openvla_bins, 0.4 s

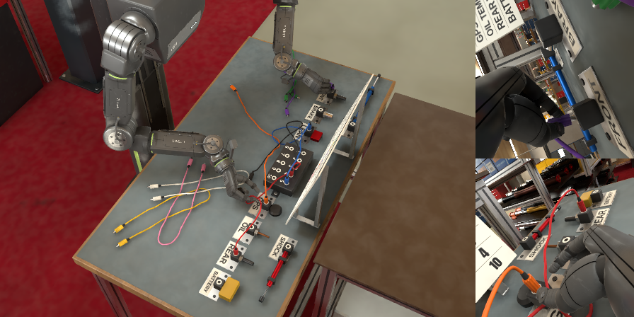R 53 111 1611, 89 44 13, -30 77 -56, 11, tips 13 23 104, 13 56 105, 5 36 62, -8 34 55, -18 33 50. L 339 -256 1902, 90 6 43, -24 -74 62, 0, tips 7 -34 103, 13 -47 106, 6 -38 54, -8 -36 48, -18 -35 43. Base. Camera 1381, -3 -63 -78

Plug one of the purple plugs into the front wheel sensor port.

128 128 128 128 128 128 38 128 128 128 128 128 128 128 128 128 128 128 128 128 128 128 128 128 130 128 128 128 0 128 128 128 128 128 128 128 128 128 128 128 128 128 128 128 128 128 128
